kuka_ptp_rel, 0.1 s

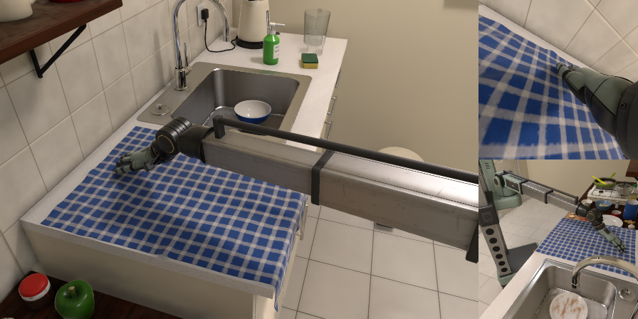R joints 60 84 231 231 -4 -43 5, 548 -845 890, 3 -6 -100, 44 -89 7, 31, tips 56 104 74, 27 143 96, 4 156 98, -18 145 97. Torso joints 669. Camera 680 -18 1564, -36 -72 -60, -89 45 0

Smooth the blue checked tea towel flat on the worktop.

PTP_REL {A1 0.03, A2 -0.75, A3 0.2, A4 0.2, A5 -0.38, A6 3.19, A7 0.48}
GRIP(30.3)
SET_middle({middle_x 0.1, middle_y -2.0, middle_z 2.8})
